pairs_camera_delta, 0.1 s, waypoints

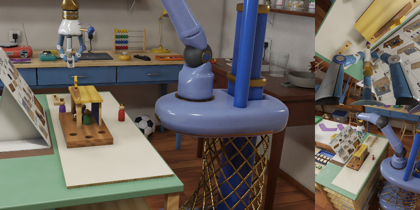R -326 -173 1487, -5 96 29, -81 13 -57, 20, tips 0 -18 145, 16 9 145, -16 9 145. Base. Camera 521, 4 -96 -29

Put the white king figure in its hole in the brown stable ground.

position x=+38 y=+39 z=-161 rotation rx=-1.2 ry=+17.2 rz=+4.9 grip=-15 thumb thumb_x=+0 thumb_y=+14 thumb_z=-7 index index_x=-18 index_y=-10 index_z=-10 middle middle_x=+17 middle_y=-10 middle_z=-10 | base forward=+0 left=+0 turn_left=+0.0
